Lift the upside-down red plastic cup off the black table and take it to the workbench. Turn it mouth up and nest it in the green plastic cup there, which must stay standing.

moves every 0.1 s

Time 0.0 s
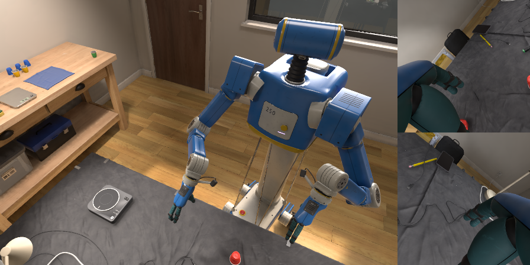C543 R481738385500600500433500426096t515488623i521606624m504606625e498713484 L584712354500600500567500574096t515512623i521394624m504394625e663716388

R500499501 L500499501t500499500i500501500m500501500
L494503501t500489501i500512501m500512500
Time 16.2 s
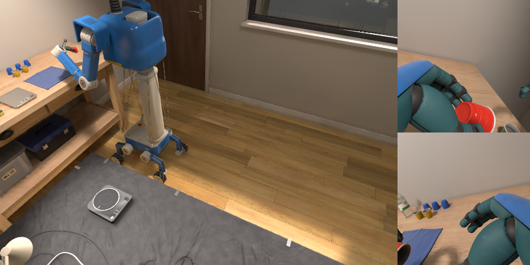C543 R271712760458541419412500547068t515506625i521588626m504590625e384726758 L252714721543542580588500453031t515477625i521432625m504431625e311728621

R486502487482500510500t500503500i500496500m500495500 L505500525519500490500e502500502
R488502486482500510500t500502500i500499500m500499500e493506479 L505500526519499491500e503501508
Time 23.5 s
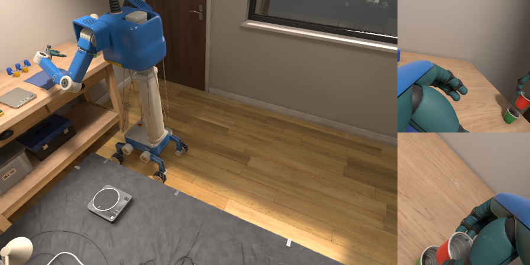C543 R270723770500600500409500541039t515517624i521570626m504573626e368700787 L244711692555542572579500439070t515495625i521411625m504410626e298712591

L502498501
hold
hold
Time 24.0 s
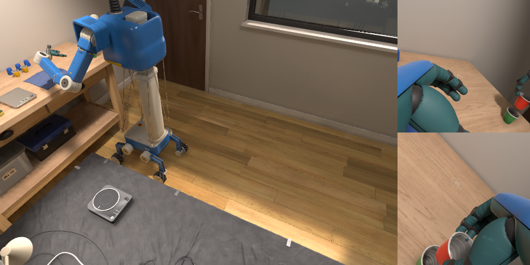C543 R270725770501600500409500542039t515517624i521570626m504573626e368701787 L244710692555542572579500439070t515495625i521411625m504410626e298713591

R499523497502500497500
R499523498
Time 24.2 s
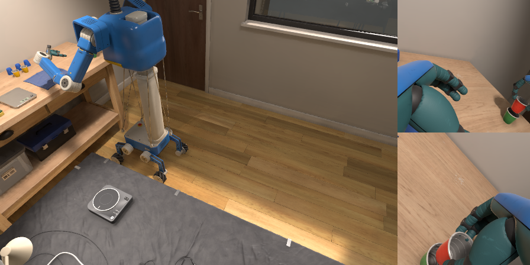C543 R269730769503600501409502542039t515517624i521570626m504573626e367702786 L244710692555542572579500439070t515495625i521411625m504410626e298713591

R501522499501500499500
R501519500
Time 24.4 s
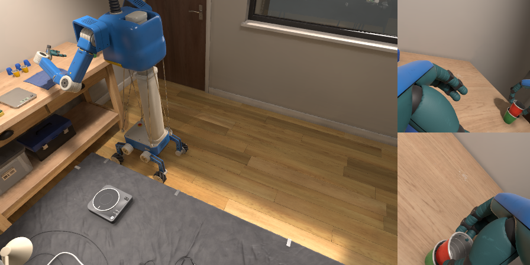C543 R269734769503600502409502542039t515517624i521570626m504573626e368703785 L244711692555542572579500439070t515495625i521411625m504410626e298713591

R502515500
R502512500
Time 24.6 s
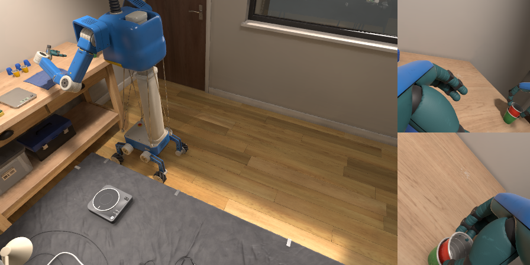C543 R269737769503600502409502542039t515517624i521570626m504573626e369704784 L244710692555542572579500439070t515495625i521411625m504410626e298712591

R501506499
hold
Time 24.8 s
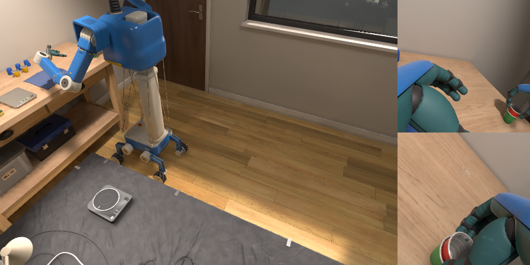C543 R269739769503600502409502542039t515517624i521570626m504573626e369705783 L244710692555542572579500439070t515495625i521411625m504410626e298712591

hold
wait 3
R501498501
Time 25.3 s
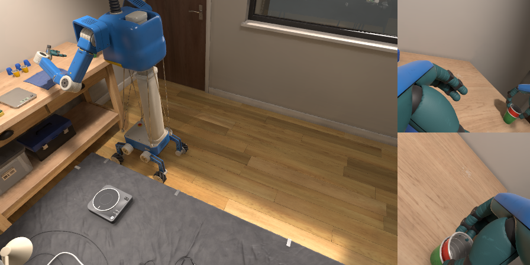C543 R269739769503600502409502542039t515517624i521570626m504573626e369705783 L244710692555542572579500439070t515495625i521411625m504410626e298713591

hold
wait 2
Rt500502500i500499500m500499500
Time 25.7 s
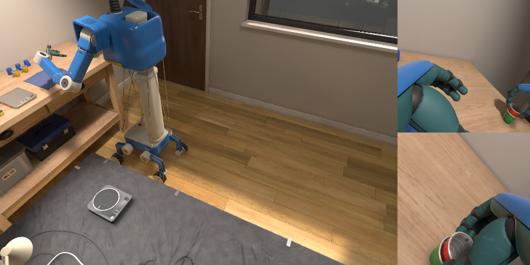C543 R269739769503600502409502542039t515517624i521570626m504573626e369705783 L244710692555542572579500439070t515495625i521411625m504410626e298713591

Rt499500500i500499500m500499500
Rt500498500i500502500m500502500
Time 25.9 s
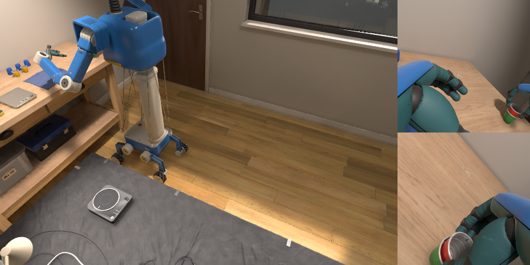C543 R269739769503600502409502542041t515516625i521570626m504573626e369705783 L244710692555542572579500439070t515495625i521411625m504410626e298713591

Rt500496500i500505500m500504500
Rt500490500i500515500m500512500
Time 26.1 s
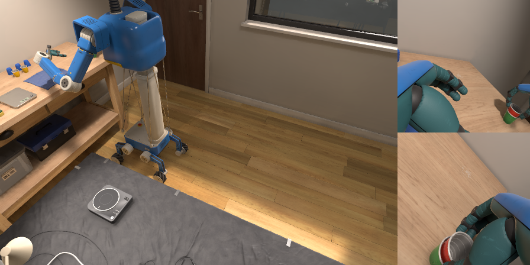C543 R269739769503600502409502542046t515514625i521574626m504576626e369705783 L244710692555542572579500439070t515495625i521411625m504410626e298713591

Rt500481500i500523500m500520500
Rt500486500i500518500
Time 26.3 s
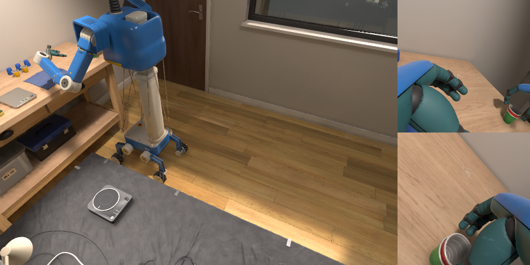C543 R269739769503600502409502542071t515503625i521589626m504589626e369705783 L244710692555542572579500439070t515495625i521411625m504410626e298713591

Rt500493499m500510499
hold
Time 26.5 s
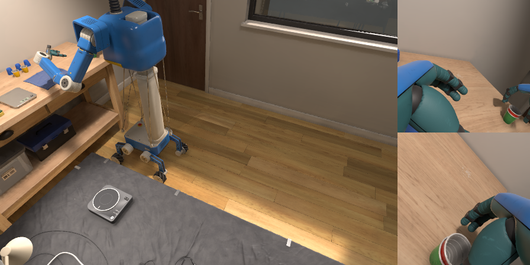C543 R269739769503600502409502542080t515499624i521594626m504594625e369705783 L244710692555542572579500439070t515495625i521411625m504410626e298713591

hold
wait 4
R501493500
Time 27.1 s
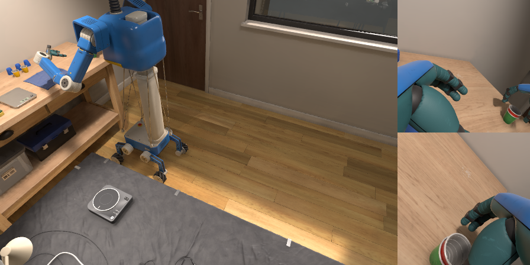C543 R269739769503600502409502542080t515500624i521594626m504595625e369705783 L244710692555542572579500439070t515495625i521411625m504410626e298713591

R502485500
R503473500
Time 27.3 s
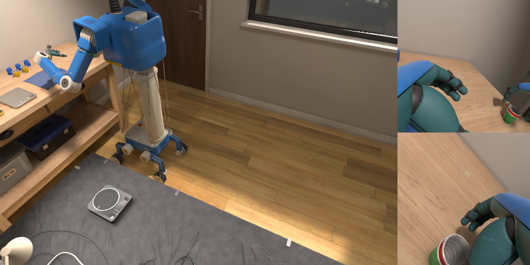C543 R269736769503600502409502542080t515500624i521594626m504595625e369704784 L244710692555542572579500439070t515495625i521411625m504410626e298713591

R506465498
R512459495
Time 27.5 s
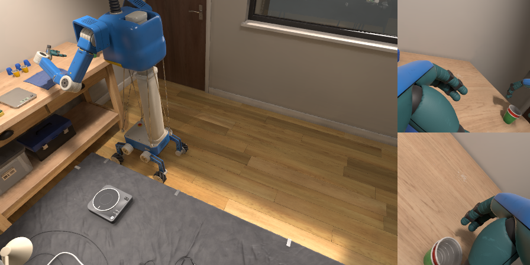C543 R270730769503600502409502542080t515499624i521594626m504595625e368703785 L244710692555542572579500439070t515495625i521411625m504410626e298713591

R519458491
R524461488
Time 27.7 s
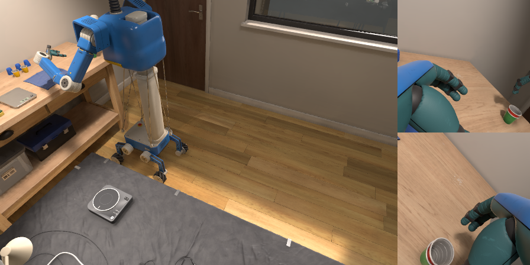C543 R273722768503600502409502541080t515499624i521594626m504595625e368701787 L244711692555542572579500439070t515495625i521411625m504410626e298713591

R525468487
R521478490
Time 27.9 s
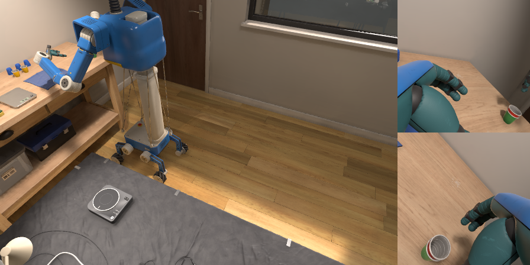C543 R278716765502600502409501541080t515499624i521594626m504595625e369700788 L244710692555542572579500439070t515495625i521411625m504410626e298713591

R512489495
hold
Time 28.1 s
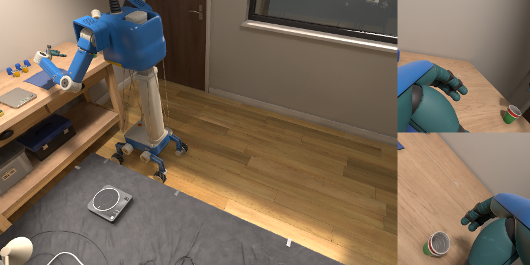C543 R281713764503600502409501541080t515499624i521594626m504595625e369699788 L244710692555542572579500439070t515495625i521411625m504410626e298713591

hold
hold
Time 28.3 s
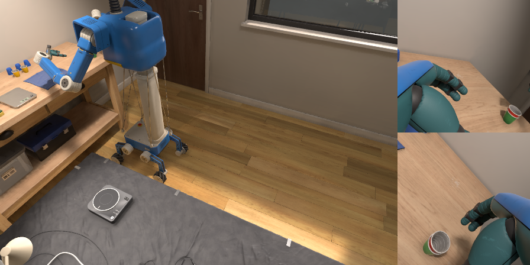C543 R281713764503600502409502542080t515499624i521594626m504595625e369699788 L244710692555542572579500439070t515495625i521411625m504410626e298713591

hold
R501499499
hold
R501499499
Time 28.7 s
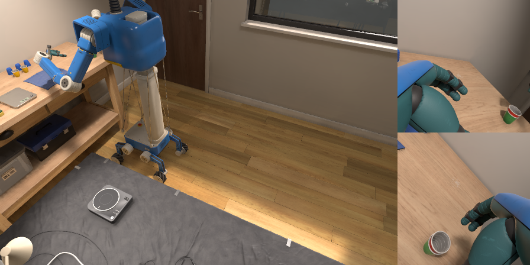C543 R280714764503600502409502542080t515499624i521594626m504595625e369699788 L244710692555542572579500439070t515495625i521411625m504410626e298713591

R501499499
hold
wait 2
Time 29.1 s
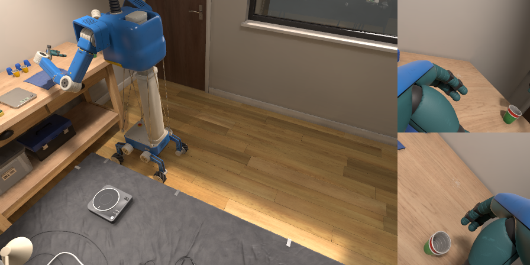C543 R280714763503600502409502542080t515499624i521594626m504595625e369699788 L244710692555542572579500439070t515495625i521411625m504410626e298713591

R501499500
hold
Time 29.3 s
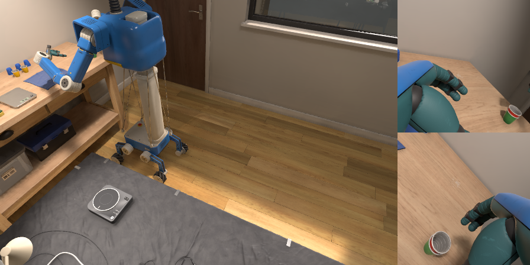C543 R280714763503600502409502542080t515499624i521594626m504595625e369699788 L244710692555542572579500439070t515495625i521411625m504410626e298713591

hold
hold
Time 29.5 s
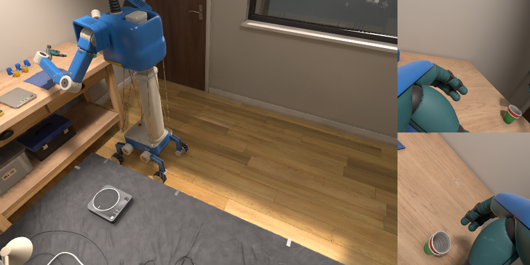C543 R280714763503600502409502542080t515499624i521594626m504595625e369699788 L244710692555542572579500439070t515495625i521411625m504410626e298713591

hold
hold
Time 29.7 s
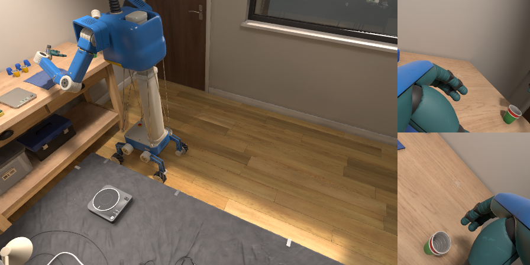C543 R280714763503600502409502542080t515499624i521594626m504595625e369699788 L244710692555542572579500439070t515495625i521411625m504410626e298713591

hold
hold
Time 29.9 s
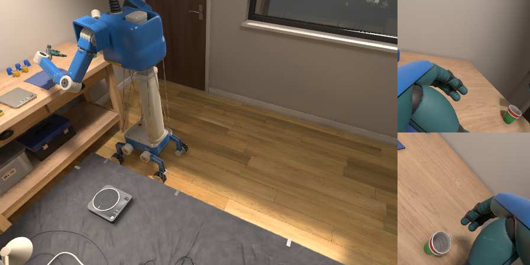C543 R280714763503600502409502542080t515499624i521594626m504595625e369699788 L244710692555542572579500439070t515495625i521411625m504410626e298713591

done
